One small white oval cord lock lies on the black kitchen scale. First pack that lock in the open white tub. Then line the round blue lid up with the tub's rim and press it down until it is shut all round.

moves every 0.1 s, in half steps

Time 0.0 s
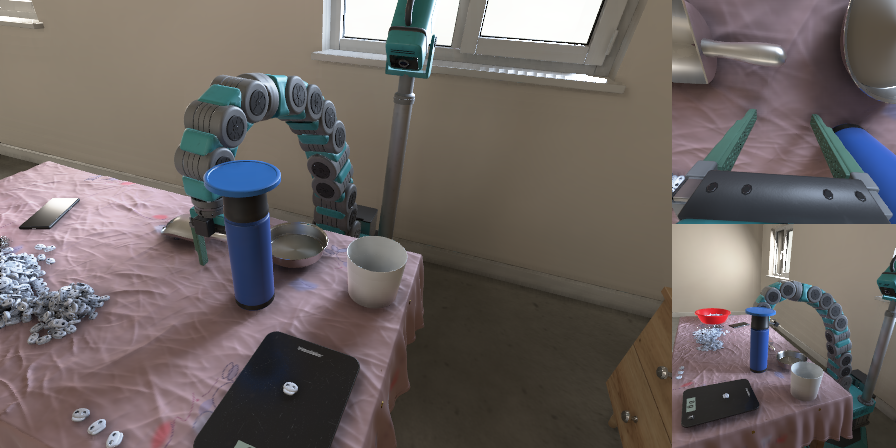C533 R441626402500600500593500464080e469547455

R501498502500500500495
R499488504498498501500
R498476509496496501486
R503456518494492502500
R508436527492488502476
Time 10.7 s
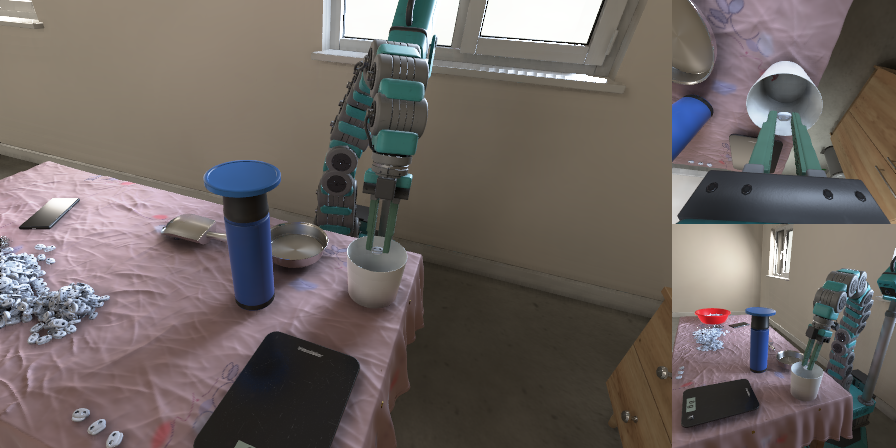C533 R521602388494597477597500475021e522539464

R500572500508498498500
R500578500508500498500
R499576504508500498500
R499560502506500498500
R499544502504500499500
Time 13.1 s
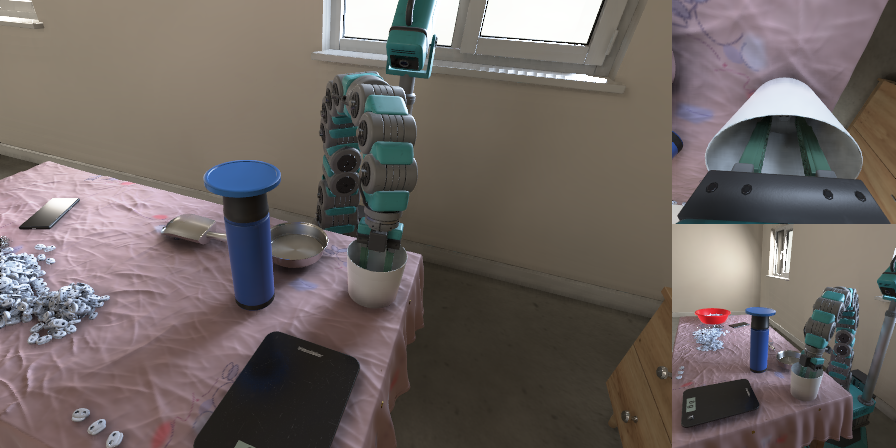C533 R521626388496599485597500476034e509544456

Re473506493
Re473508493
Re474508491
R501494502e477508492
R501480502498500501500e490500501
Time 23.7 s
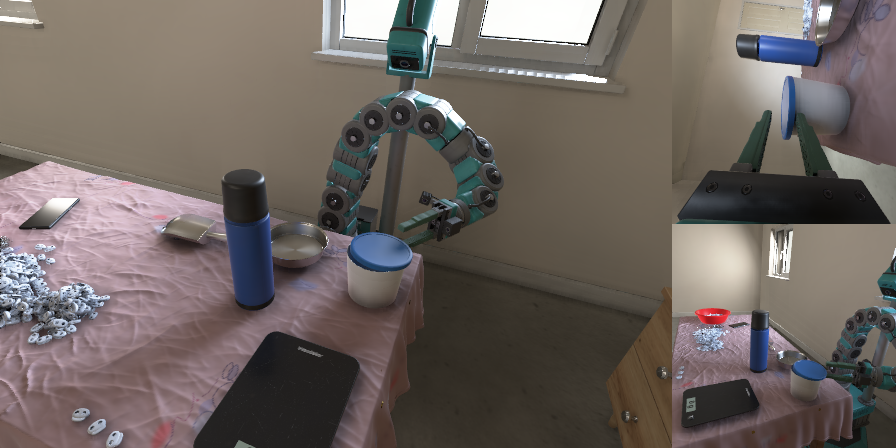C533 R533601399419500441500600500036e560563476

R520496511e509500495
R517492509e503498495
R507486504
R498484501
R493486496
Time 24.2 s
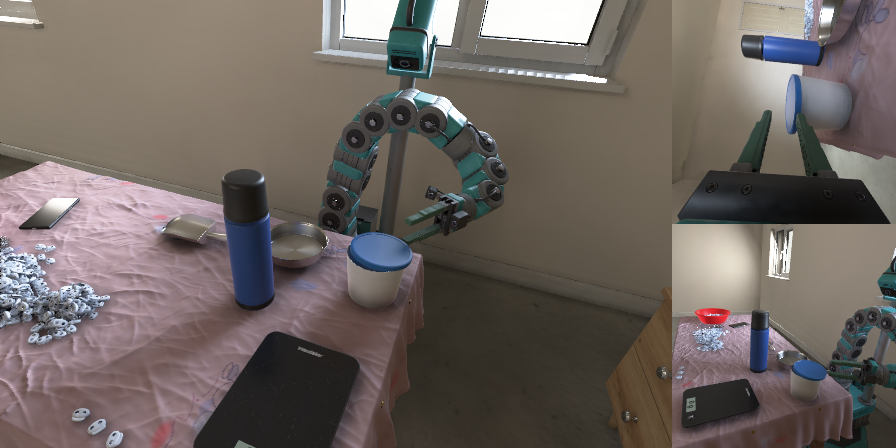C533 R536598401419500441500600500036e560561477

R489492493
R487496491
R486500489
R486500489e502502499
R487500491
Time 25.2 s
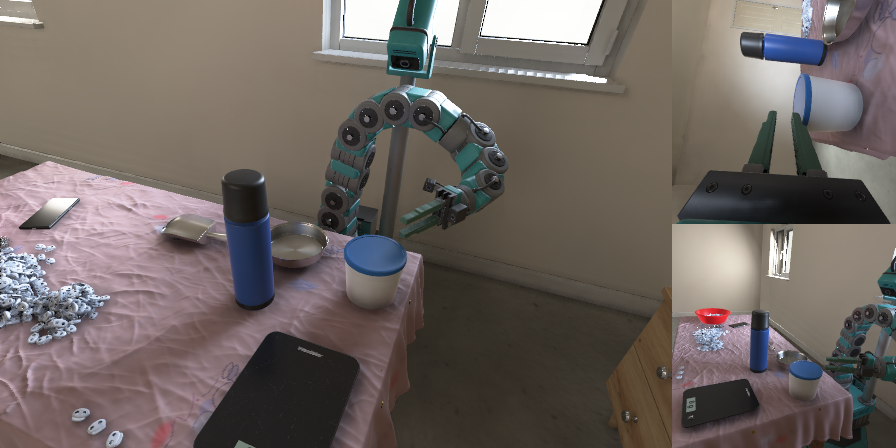C533 R533593398419508441506600505017e556558477

R470482484516500476500e461464510
R458502471517500474500e458470500
R454514464518498476500e460476491
R456518463516498478500e459482483
R462516472509498487500e467492481
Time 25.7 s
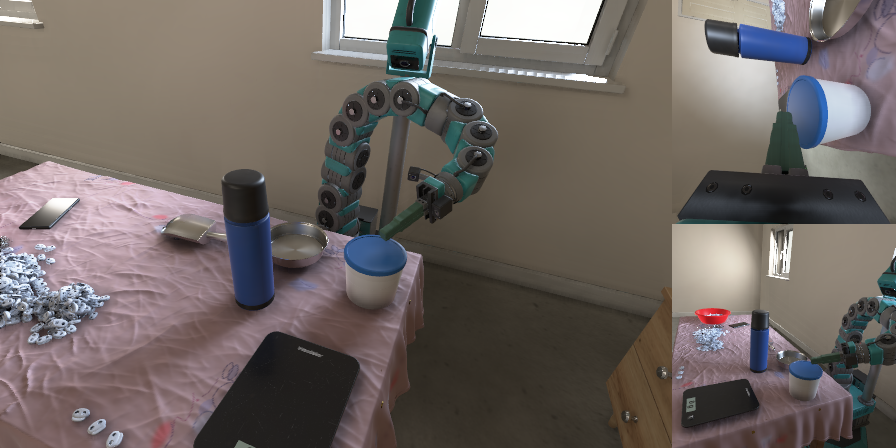C533 R522594390423534445527594520000e545550476

R473514479
R484508488
R493502498
hold
hold
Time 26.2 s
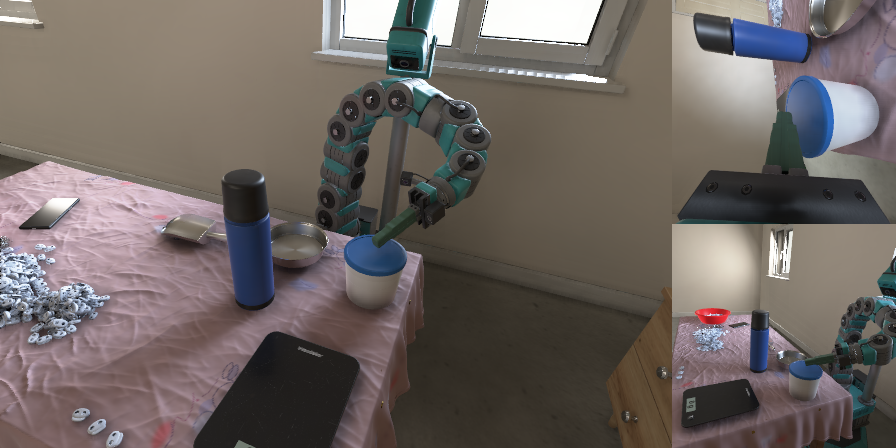C533 R519596387424534444527594520000e542550474

R497508503
R495516504
R494516502502502499500
R496514501
R498514499
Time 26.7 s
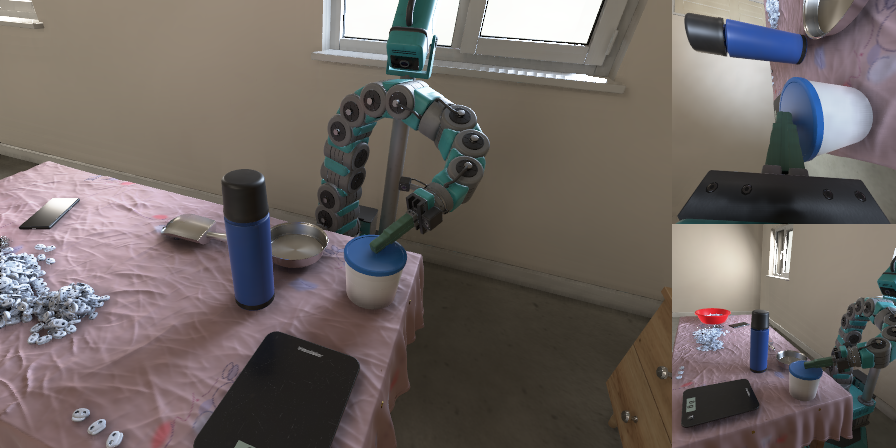C533 R519600388424534445528594520000e542551473

R498512501
R498516501
R498518499
R498516499
R498516499
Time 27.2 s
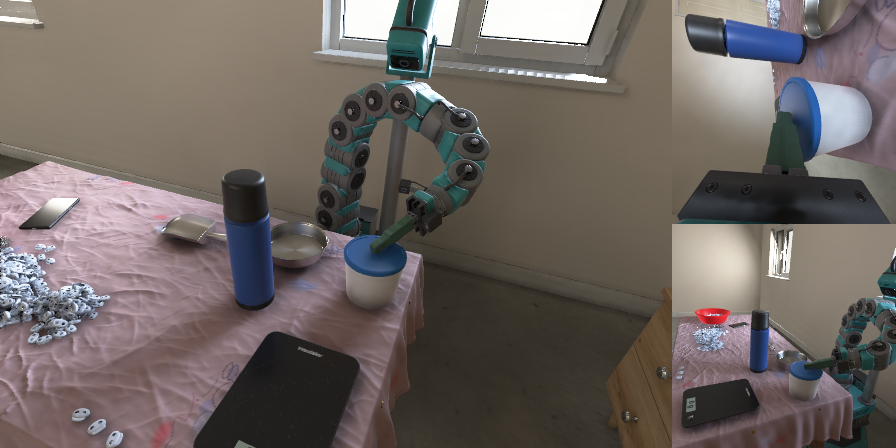C533 R519600388423532445526595519000e543552473

hold
hold
R498506499
R498496499503500497514
R500482500503500497508
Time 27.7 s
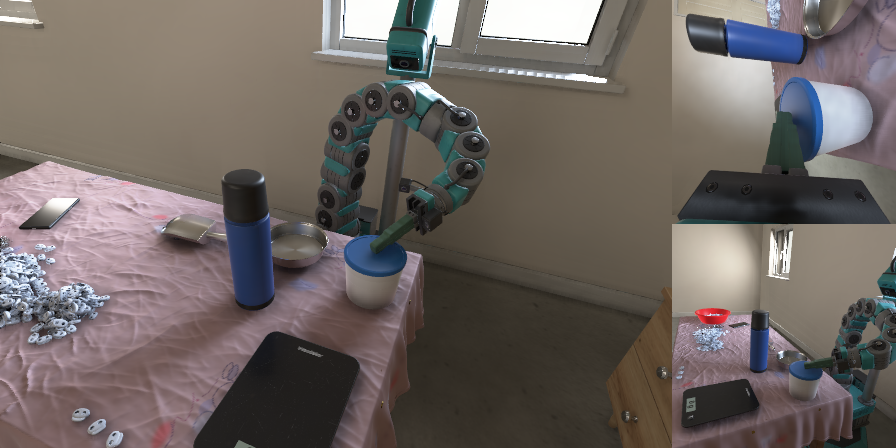C533 R519599388423533445527594520000e543552473

R506464505501500498533
R517452516
R528448525500500500540
R536450529500500500540
R538456530500500500540
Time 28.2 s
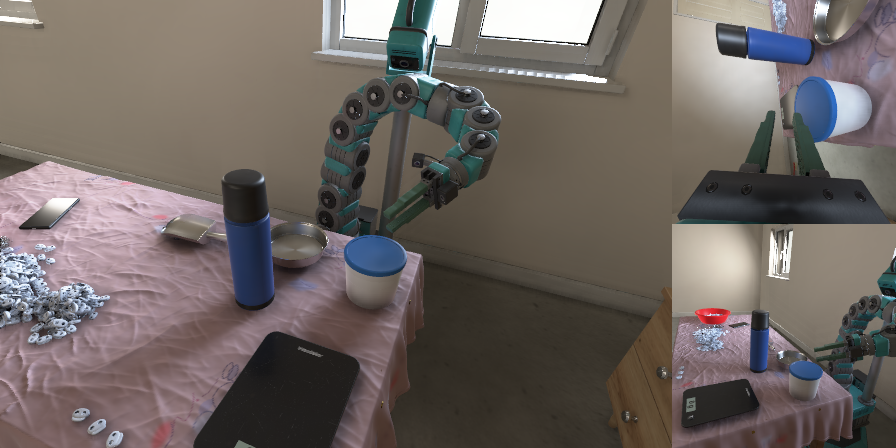C533 R526587393424535445528594521030e545547479

R532468524500500500540e515492514
R521480515500500500540e509496503
R510492505500500500536
R501498502
hold
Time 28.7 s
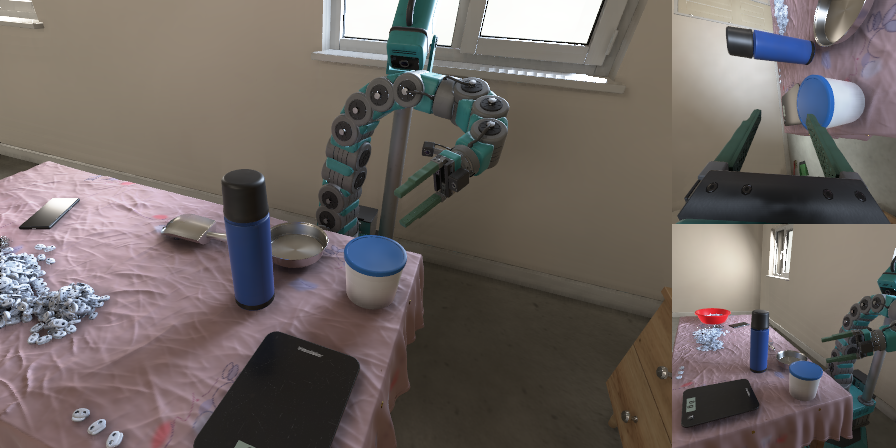C533 R530583396424535445528594521071e546546481

hold
hold
hold
hold
hold
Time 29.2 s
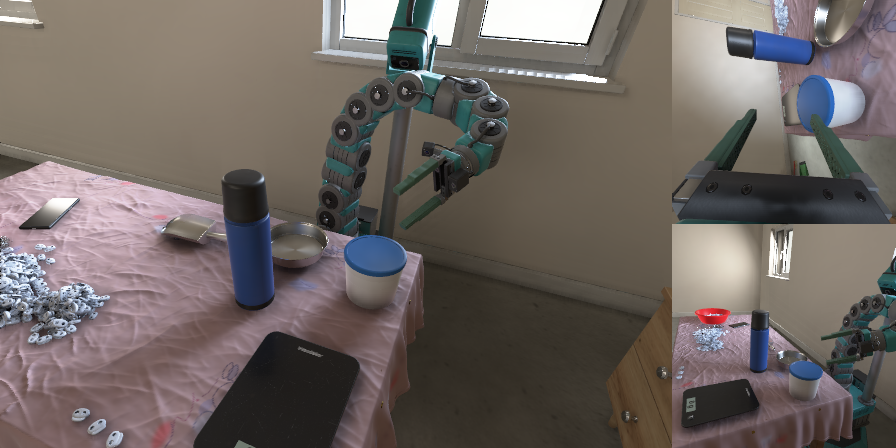C533 R530583396424535445528594521080e546546481

hold
hold
hold
hold
hold
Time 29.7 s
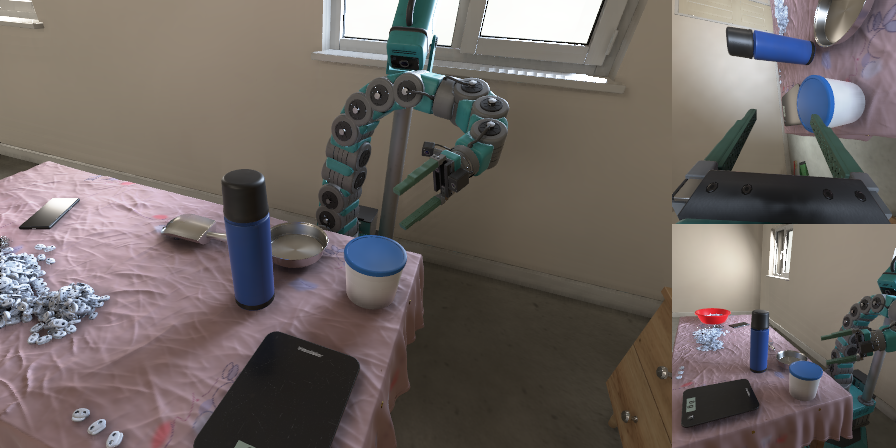C533 R530583396424535445528594521080e546546481

done
